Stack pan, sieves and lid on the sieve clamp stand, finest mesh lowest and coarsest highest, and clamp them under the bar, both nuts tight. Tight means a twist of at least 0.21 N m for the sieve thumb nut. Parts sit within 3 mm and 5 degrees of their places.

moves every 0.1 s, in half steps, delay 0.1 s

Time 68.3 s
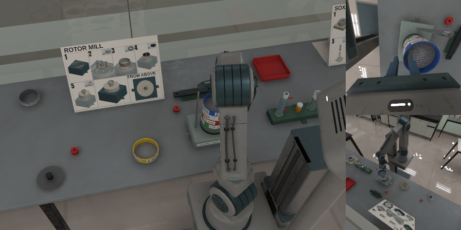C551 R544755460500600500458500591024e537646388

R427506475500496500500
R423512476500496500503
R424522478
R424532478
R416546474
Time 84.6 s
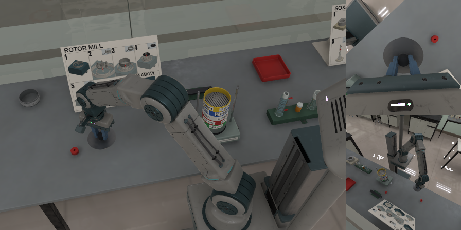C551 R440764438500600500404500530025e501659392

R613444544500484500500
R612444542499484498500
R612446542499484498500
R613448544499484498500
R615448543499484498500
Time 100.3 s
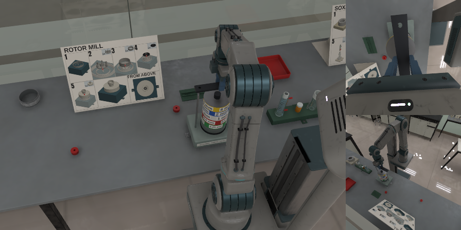C551 R545734470500600500520500402029e546646387

R505484477
R503492489
hold
R500500500
hold
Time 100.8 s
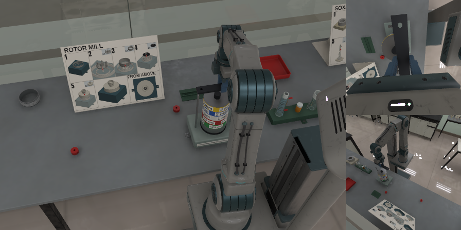C551 R546732467500600500520500402029e547645384

hold
R499500504
R498504507
R497506509
R497504509
R499504509
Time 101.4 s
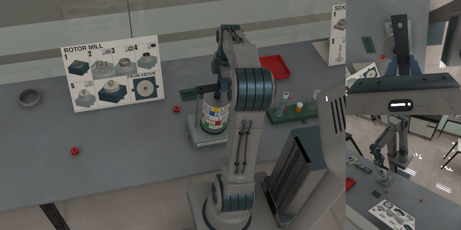C551 R546733469500600500520500402029e546645385

R499504509
R499506509
R499506509502498499500
R499506509
R498506507500500500500
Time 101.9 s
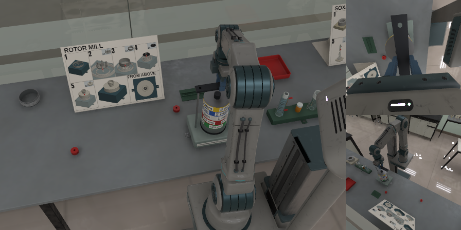C551 R545735471500600500521500402029e546646388

R498506507
R498506507
R498508507
R498508507
R500508506
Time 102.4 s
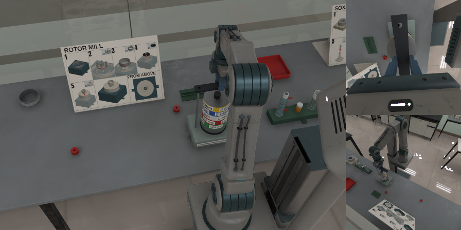C551 R545736473500600500521500402029e546646390

R499508504
R499508503
R499510503
R501510502
R501510502
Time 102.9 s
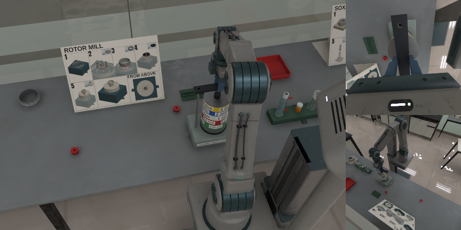C551 R544739474500600500521500402029e545647392

R500508500
R500506500
R500504500
R500506500
R500506500
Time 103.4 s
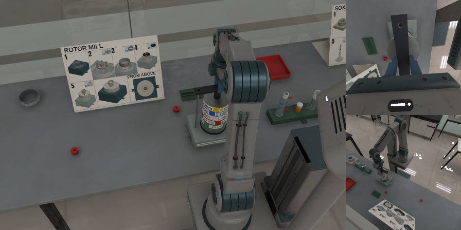C551 R545741475500600500521500402029e545647393

R500506500
hold
hold
hold
R500500500501500502500
R501502497504500505500
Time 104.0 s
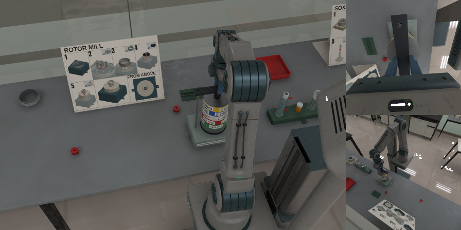C551 R545742475500600500521500402029e545647394

R501504497504500507500
R501504497504500507500
R500506500
R502508499
R502508499
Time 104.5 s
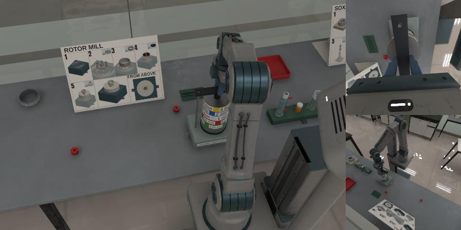C551 R545744474495600503520504402029e546647392

R502510499
R502510499
R502510499e508500504
R500510500499500496500
R500508500496500493500
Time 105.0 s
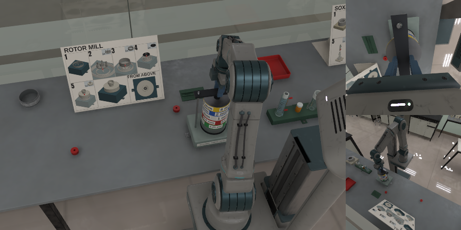C551 R545746474495600503520504402029e547647393

R499508503495502491500
R499504503496502495500
hold
hold
R498500501500500500521
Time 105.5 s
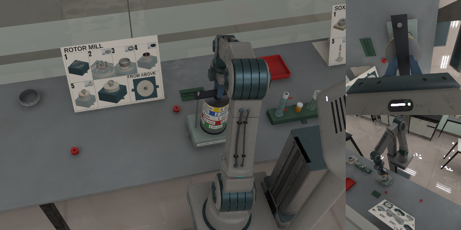C551 R545747474500600500520500402029e546648396

hold
hold
hold
R502494499
R500478500
R498462501
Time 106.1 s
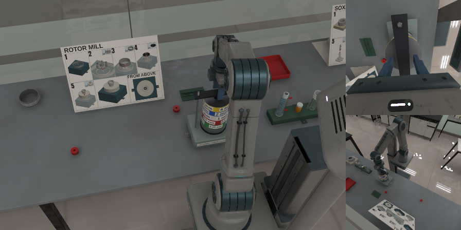C551 R545747474500600500520500402050e546648396

R492462509
R484472522500498500500
R472486538500496500500
R463498548500496500500
R456512552500496500500
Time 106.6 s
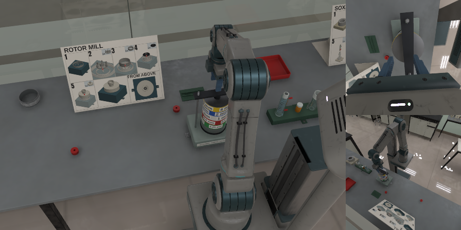C551 R541739479500600500522500402050e545648397

R453522551500496500500
R451534545500496500500
R453548538500494500504
R452566534501494502500
R451580532503492501500
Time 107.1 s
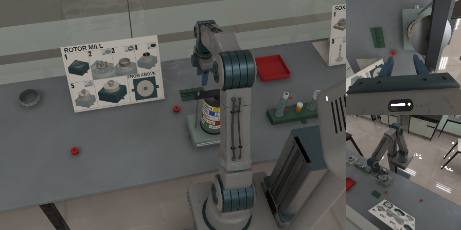C551 R528747491500600499526499403050e540654411

R450592528502490499500
R450600528500490500505
R448608529500490500500
R450608528503490501497
R453602523503490501500
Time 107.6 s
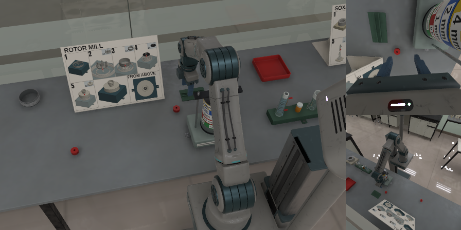C551 R514775500500600499535499406053e531669430

R461588521500492500500
R471564515500494500500
R482538510
R492516502
hold
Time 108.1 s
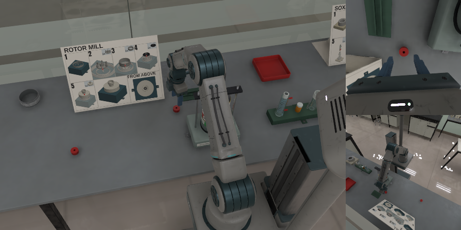C551 R505793504500600500540500408052e527679439

hold
hold
hold
R500512500500498500500
R501526497
R501538496
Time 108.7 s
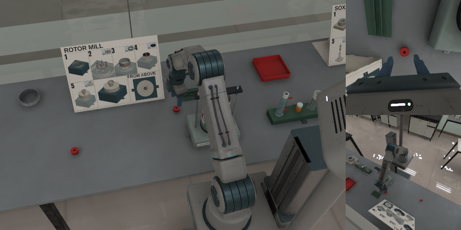C551 R505795504500600500541500409052e527680440

R501544496
R499546498
R500542500
R500532500
R500520500
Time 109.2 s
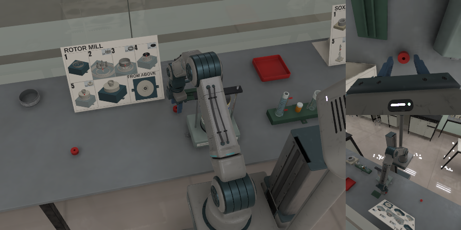C551 R505806503500600500541500409052e525685443

R500510500
hold
hold
R500498500500500500460
R500500500500500500460
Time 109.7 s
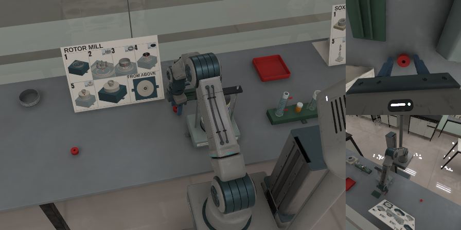C551 R505809503500600500541500409052e525687444

R500500500500500500463
hold
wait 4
R499478498
R501452496500498500500
R506420486502490499500
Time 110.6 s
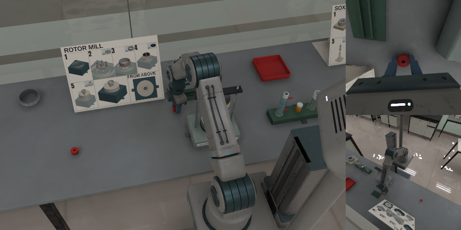C551 R505807503500600500541500409030e525686444

R511398475500482500500
R514384466500474500500
R517386461500468500500
R517394461497468499500
R516402464497470499500
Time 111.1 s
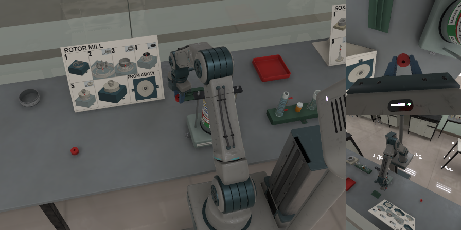C551 R508780497500600501557501418030e532668429

R514408466499470498500
R516408464500472500500
R517408461498472501500
R517410461498472501500
R517420461499474498500
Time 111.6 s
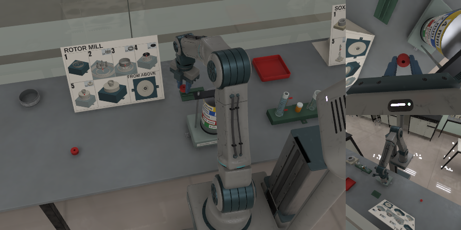C551 R513755487500600501577501436030e539655412

R516432457499478498500
R520446456498480501500
R522460457498482501500
R525476454500484500500
R527490454500484500500
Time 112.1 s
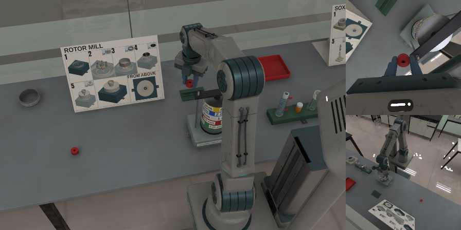C551 R518737476500600500589500454030e543648396

R526500458500486500500
R521506468499490498500
R512504484
hold
R500500500498500501500
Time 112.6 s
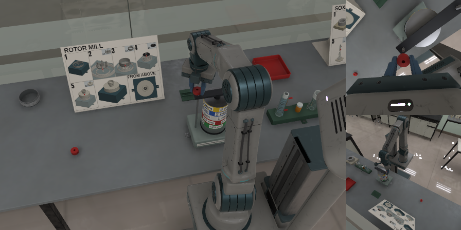C551 R524737466500600501593500464030e544645386

R500502500
hold
hold
hold
R501500502
R502500506
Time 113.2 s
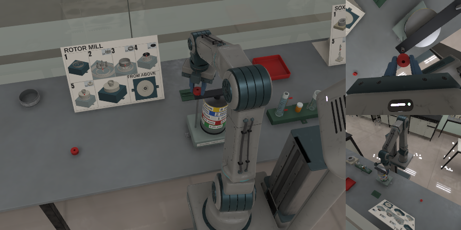C551 R524737466500600500593500464030e544645387

R505502509
R505502509
R502502508
R502502508
R503502510
